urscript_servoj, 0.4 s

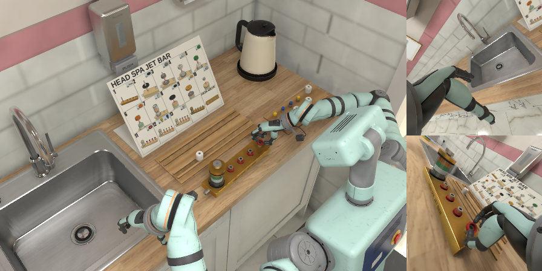R joints 63 72 -44 130 75 -58 60, 485 -109 43, 14 28 -95, 78 57 28, 10, tips 14 23 91, 15 54 92, 5 37 59. L joints 133 125 -76 114 136 -125 83, 356 478 272, 0 1 -100, -91 -42 -1, 81, tips 13 10 103, 18 -89 104, 3 -90 105. Torso joints 178. Base. Camera -89 690 1118, 50 -46 -73, -68 -73 -1
servoj([1.0960, 1.2531, -0.7709, 2.2770, 1.3014, -1.0163, 1.0524]) # right
rq_move(223) # right
set_thumb([0.014, 0.023, 0.091]) # right
set_index([0.015, 0.054, 0.092]) # right
set_middle([0.005, 0.037, 0.059]) # right
servoj([2.3141, 2.1770, -1.3327, 1.9962, 2.3814, -2.1853, 1.4542]) # left
rq_move(0) # left
set_thumb([0.013, 0.010, 0.103]) # left
set_index([0.018, -0.089, 0.104]) # left
set_middle([0.003, -0.090, 0.105]) # left
set_torso([0.178])
set_base([0.000, 0.000, 0.0000])

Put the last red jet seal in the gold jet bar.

servoj([1.1024, 1.2369, -0.7781, 2.2630, 1.2967, -1.0215, 1.0508]) # right
rq_move(230) # right
set_thumb([0.014, 0.023, 0.090]) # right
set_index([0.014, 0.052, 0.091]) # right
servoj([2.3140, 2.1760, -1.3353, 1.9945, 2.3786, -2.1825, 1.4516]) # left
